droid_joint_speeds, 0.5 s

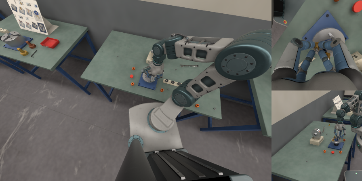R joints 51 -84 -11 138 0 53 55, 363 -3 106, 0 0 -100, 92 -39 0, 22, tips 0 -20 157, 20 0 157, 0 20 158, -20 0 158. Torso joints 584. Base. Camera 1 158 684, 42 -4 -91, -9 -100 0

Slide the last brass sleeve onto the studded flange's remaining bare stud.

[0.14, 0.14, -0.15, -0.16, 0.00, 0.31, -0.28, 0.83, 0.000, 0.000, 0.000, 0.000, 0.000, 0.000, 0.000, 0.000, 0.000, 0.000, 0.000, 0.000, 0.000, 0.000, 0.000, 0.000]
